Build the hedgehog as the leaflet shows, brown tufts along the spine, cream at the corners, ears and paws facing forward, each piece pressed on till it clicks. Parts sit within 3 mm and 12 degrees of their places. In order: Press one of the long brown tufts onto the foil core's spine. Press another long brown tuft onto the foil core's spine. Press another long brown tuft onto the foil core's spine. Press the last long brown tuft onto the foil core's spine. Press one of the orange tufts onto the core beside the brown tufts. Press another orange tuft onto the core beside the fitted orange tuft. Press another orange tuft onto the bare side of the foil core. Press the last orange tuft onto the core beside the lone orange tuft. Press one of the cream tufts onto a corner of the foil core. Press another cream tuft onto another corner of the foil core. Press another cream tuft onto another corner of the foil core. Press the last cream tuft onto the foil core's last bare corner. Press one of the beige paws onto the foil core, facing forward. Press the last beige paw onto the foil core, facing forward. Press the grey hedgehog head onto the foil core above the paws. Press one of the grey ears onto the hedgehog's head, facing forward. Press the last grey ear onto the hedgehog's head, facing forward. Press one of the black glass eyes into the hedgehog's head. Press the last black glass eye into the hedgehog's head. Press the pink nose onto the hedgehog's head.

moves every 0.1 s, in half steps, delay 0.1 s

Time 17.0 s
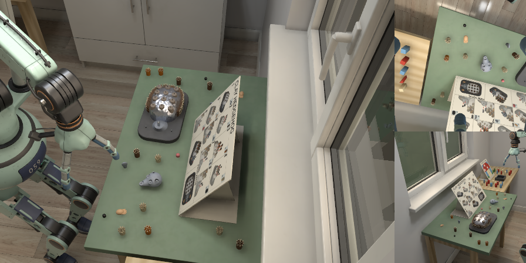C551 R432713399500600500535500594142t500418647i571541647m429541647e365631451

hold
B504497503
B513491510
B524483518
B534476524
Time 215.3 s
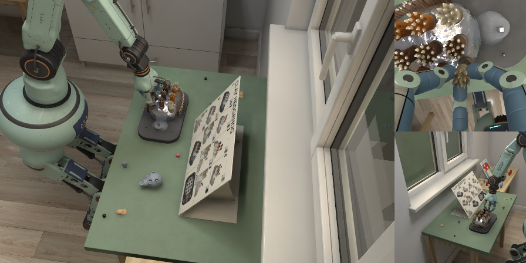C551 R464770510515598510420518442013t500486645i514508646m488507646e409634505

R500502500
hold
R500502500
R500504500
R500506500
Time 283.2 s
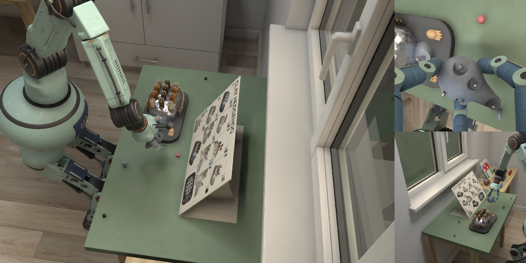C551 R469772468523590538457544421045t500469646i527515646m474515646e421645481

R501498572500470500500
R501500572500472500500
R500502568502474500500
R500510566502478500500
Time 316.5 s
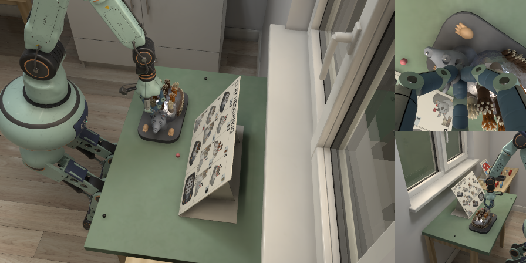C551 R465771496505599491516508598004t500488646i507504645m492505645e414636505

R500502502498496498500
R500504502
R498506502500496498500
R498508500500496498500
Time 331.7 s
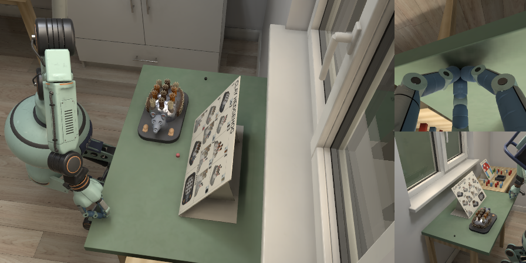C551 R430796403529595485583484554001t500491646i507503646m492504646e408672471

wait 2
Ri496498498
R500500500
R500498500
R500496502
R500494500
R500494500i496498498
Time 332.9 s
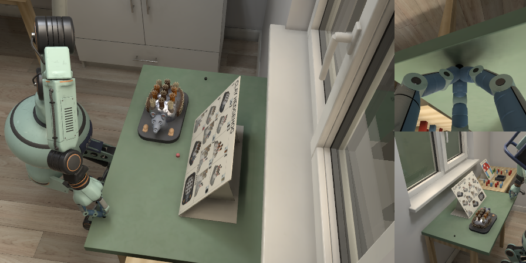C551 R430795404529595485583484554000t500492646i506503646m493503646e408671472

hold
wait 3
Rt500500499i499500499m501500499
Rt500497500i503502500m498502500
Rt500496501i505503501m496503501
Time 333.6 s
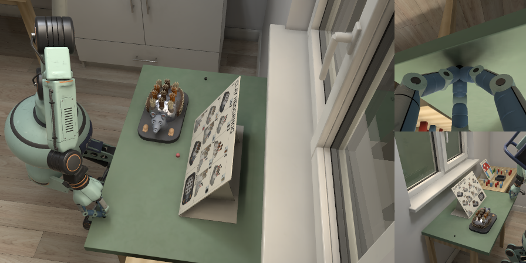C551 R430795404529595485583484554001t500491646i507503646m493504646e408671472

hold
hold
Rt500498500i502502500m498501500
Rt500498500m498501500
hold
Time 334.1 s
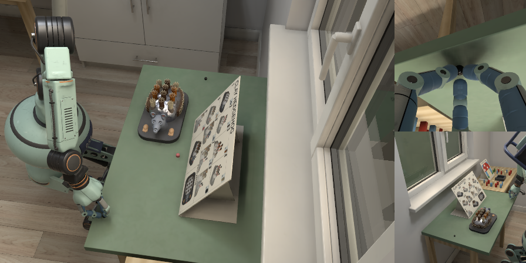C551 R430795404529595485583484554011t500487647i511507647m488507646e408671472

hold
Rt500498500i502501500m498501500
R502498500500504500500
R502498500502508500500t500497500i503501500m498501500
R500496500504514502500
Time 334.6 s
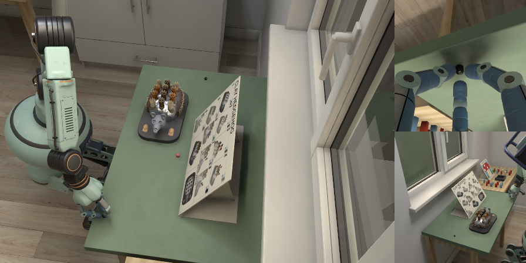C551 R430795404528595484584483551015t500484647i513508647m486508646e408671472

R500496500504520502500t500497500i503501500m498502500
R500496500504524502500i502501500m498501500
R500498500506526501500m498501500
R500498500506526501500i501501500
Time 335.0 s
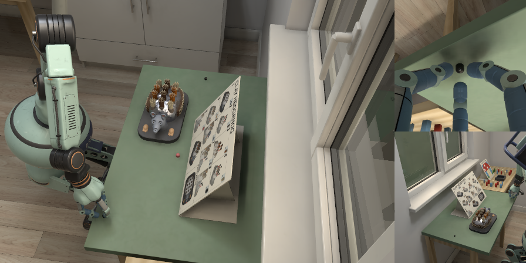C551 R430794404524596483592483535020t500481647i516509647m484509646e408671473

R500498500506526501500
R500496500506528501500
R500496500506530501500
R502496498506530501500
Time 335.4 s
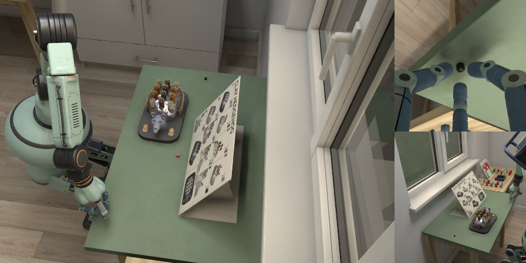C551 R429793404520597483598482513021t500481647i516510647m484509646e409671475

R502498498506530501500
R500498498506530501500
R500498498508530501500
R500498498508532501500
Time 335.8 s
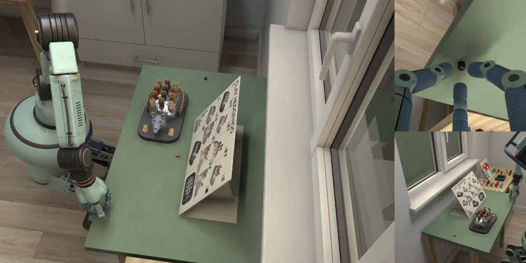C551 R429793403515598484598483489021t500481647i516510647m484509646e409671475

R500500498506532503500
R500500498506532503500
R502500498508534501500
R502500498508532501500
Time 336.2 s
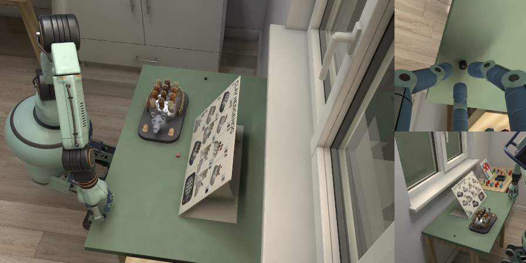C551 R429793403509599487592486464021t500481647i516510647m484509646e410672474

R500500496506532501500
R500500496506532501500
R502500496506530501500
R500502496506530501500
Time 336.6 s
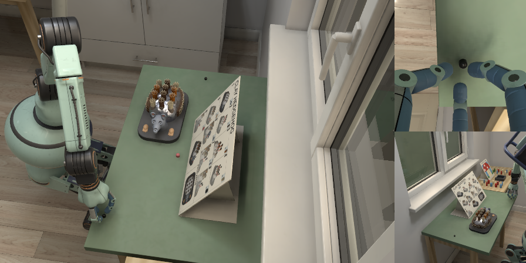C551 R429793402505599490581490442021t500481647i516510647m484509646e411673472

R498502498506530501500
R500502496506530501500
R500502496508528501500
R500500496506528501500
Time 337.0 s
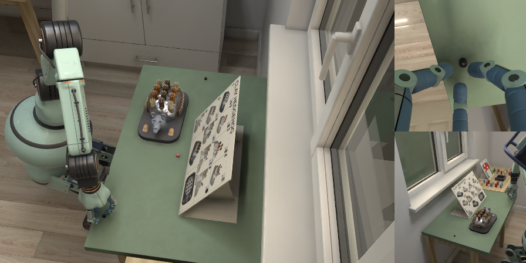C551 R429793401503600494566494425021t500481647i516510647m484509646e412674470

R500500498506526501500
R500500500506524501500
R500498498504524502500
R500500498504524502500
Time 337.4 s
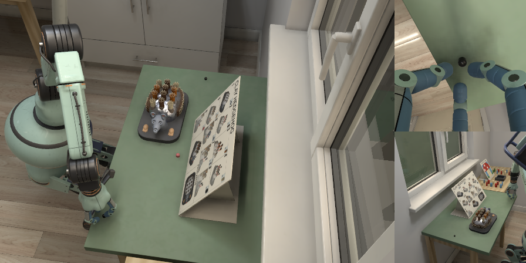C551 R429793401500600498550498413021t500481647i516510647m484509646e413675468

R500500498504520502500
hold
hold
hold
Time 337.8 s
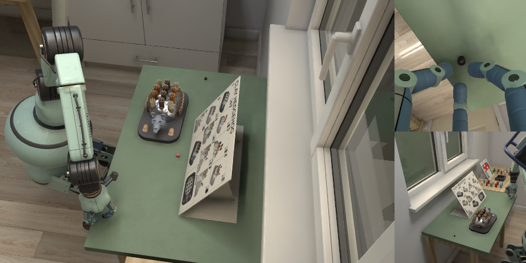C551 R429793401500600500542500409021t500481647i516510647m484509646e413676467

R502504500
R502506500
R502508502
R502510502
R502510500
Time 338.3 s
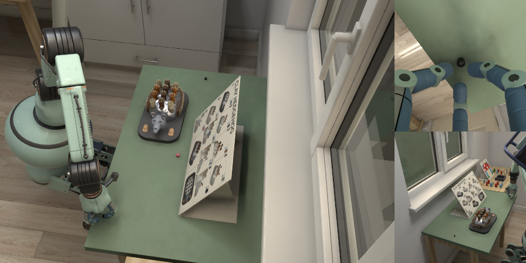C551 R429794401500600500542500409021t500481647i516510647m484509646e413676466

R502508500
R502506500
R500504500
R500504500
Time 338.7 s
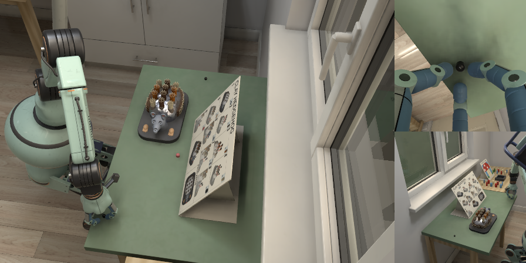C551 R430796401500600500542500409021t500481647i516510647m484509646e414677466

R500504500
R500504500
R500504500
R500504500
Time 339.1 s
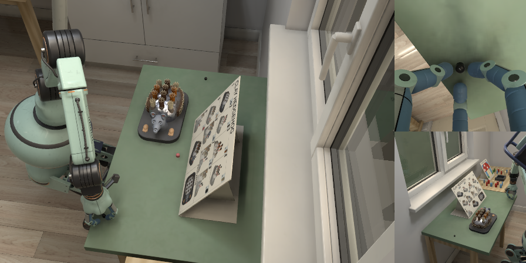C551 R430797401500600500542500409021t500481647i516510647m484509646e414677465

hold
R500502500
R500504500
hold
R500500500
hold
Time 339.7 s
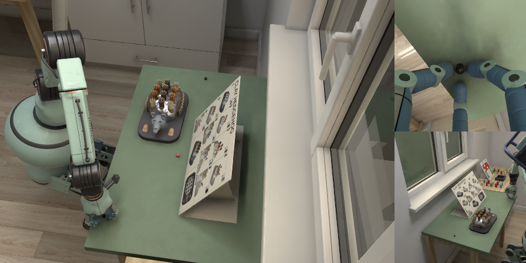C551 R430797401500600500542500409021t500481647i516510647m484509646e414677465

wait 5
R498500498t500505500i496497500m504498500
hold
Rt500505500i496497500m504498500
Rt500505500i495498500m504497500
Rt500501500i499500500m504497500
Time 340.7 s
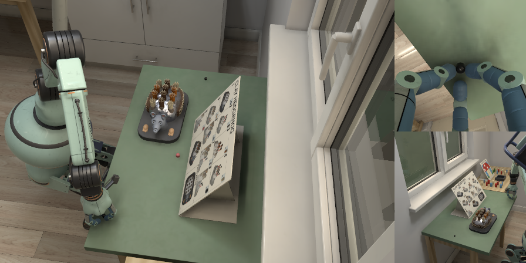C551 R429797401500600500542500409013t500486647i513507647m488507647e414677465

Rt500499500m504497500
Rm505498500
Rm505498500
Rt500501499i499499499
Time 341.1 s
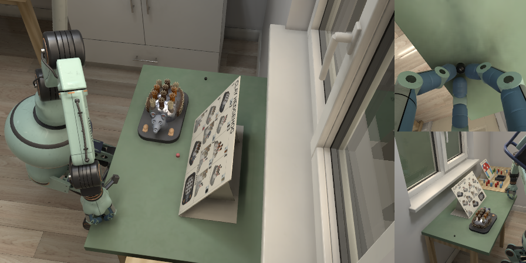C551 R429797401500600500542500409009t500486647i513508647m493504647e414677465

Rt500503498i496498498m502499498
R500500500
R500498500i497497499
R500496500t500502500
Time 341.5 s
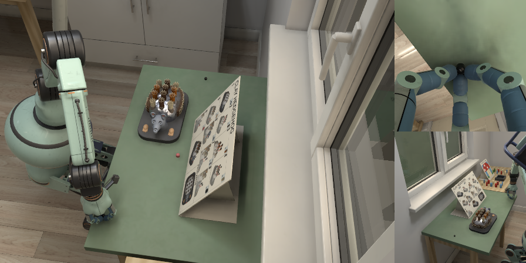C551 R429797401500600500542500409005t500487646i511508646m496503645e414677465

R500494500
R500494500
R500494500
R500496500
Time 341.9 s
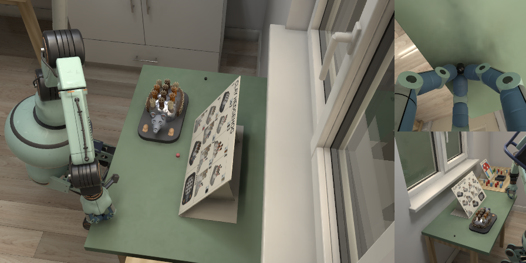C551 R429796401500600500542500409005t500487647i511507647m496503645e414677466

R502496500
hold
hold
hold
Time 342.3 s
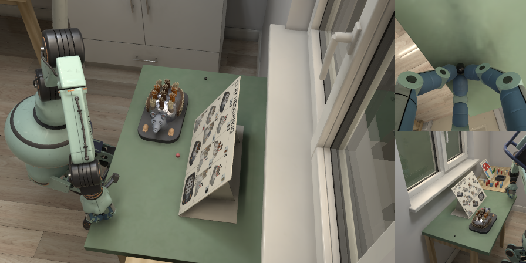C551 R430795401500600500542500409005t500487647i511507647m495503645e414677466

R503500506
R506500516
R511500527
R516498541
R519498556
